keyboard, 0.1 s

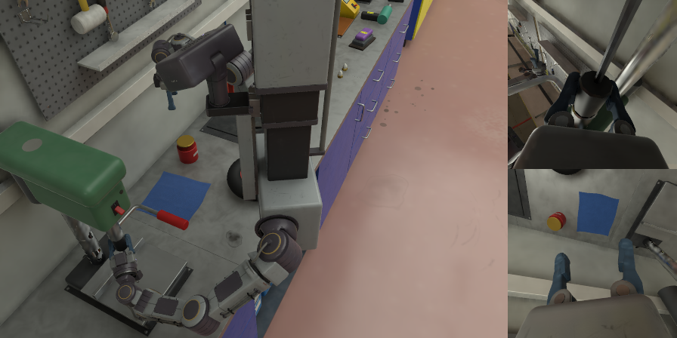R -313 837 1154, 0 100 0, 6 0 -100, 72. L -468 1074 739, -32 -20 93, -94 0 -33, 34. Base. Camera 2245, -3 72 69, 100 4 0

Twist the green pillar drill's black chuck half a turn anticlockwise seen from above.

L> q4 x34
